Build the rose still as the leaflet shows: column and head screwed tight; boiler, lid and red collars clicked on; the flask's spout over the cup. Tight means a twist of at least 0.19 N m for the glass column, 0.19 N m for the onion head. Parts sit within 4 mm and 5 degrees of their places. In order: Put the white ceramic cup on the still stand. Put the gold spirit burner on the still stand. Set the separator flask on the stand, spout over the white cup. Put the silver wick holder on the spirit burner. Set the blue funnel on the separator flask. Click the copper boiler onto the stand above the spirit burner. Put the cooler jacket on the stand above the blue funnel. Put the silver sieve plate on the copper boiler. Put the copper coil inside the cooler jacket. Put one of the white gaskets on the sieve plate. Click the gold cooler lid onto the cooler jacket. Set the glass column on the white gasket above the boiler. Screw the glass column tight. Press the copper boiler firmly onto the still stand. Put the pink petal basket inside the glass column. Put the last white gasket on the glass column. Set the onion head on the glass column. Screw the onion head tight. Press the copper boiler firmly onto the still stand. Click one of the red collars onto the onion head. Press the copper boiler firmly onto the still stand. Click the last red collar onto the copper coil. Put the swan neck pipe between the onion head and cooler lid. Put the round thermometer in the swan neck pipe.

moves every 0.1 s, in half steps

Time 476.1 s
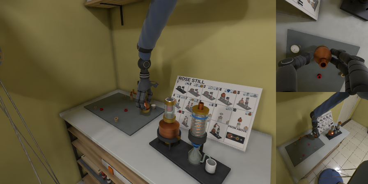C522 R508605454498600498446497416048t500464676i515534678m485536678e531452374

R500440491500476500500
R499434488497472501500
R499430488497470501500e506446492
R497430487500468500500
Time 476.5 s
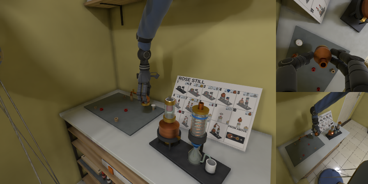C522 R508591452498600497465497406048t500464676i515534678m485536678e533441371

R497430487500468500500e511472470
R500432487498468499500e510484467
R501436485497468501500e508474475
R502440483499468502500e505458480
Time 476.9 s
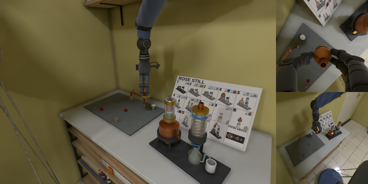C522 R509578449499600497489497401048t500464676i515534678m485536678e535434364

R503448477500468500500
R507444477500468500500
R507458468498468499500
R511462465498470499500
